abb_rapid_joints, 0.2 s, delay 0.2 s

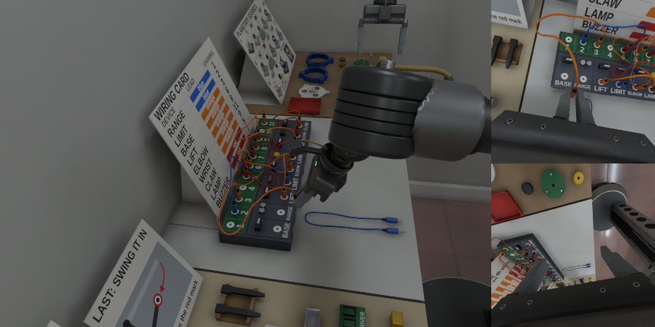R joints 143 75 -130 122 -74 34 51, 380 -391 244, 0 42 -91, -100 0 0, 100. L joints 106 17 -118 118 -65 -26 6, 543 129 120, 49 -3 -87, -6 -100 0, 12. Torso joints 711. Base. Camera 469 762 739, 23 -75 -63, -97 -23 -8
T_ROB_R: MoveAbsJ [142.8,75.0,-129.9,122.5,-73.6,33.8,50.9], vmax, fine, tool0;
T_ROB_R: g_MoveTo 99.9;
T_ROB_L: MoveAbsJ [106.0,16.5,-117.8,117.9,-65.3,-25.8,5.7], vmax, fine, tool0;
T_ROB_L: g_MoveTo 11.7;
Set_torso [710.5];
Set_base [0.0,0.0,0.0];

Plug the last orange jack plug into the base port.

T_ROB_R: MoveAbsJ [142.8,75.0,-129.9,122.5,-73.6,33.8,51.0], vmax, fine, tool0;
T_ROB_L: MoveAbsJ [105.6,8.8,-123.0,119.5,-71.1,-42.2,21.9], vmax, fine, tool0;
T_ROB_L: g_MoveTo 0.0;
Set_base [0.1,0.0,0.0];
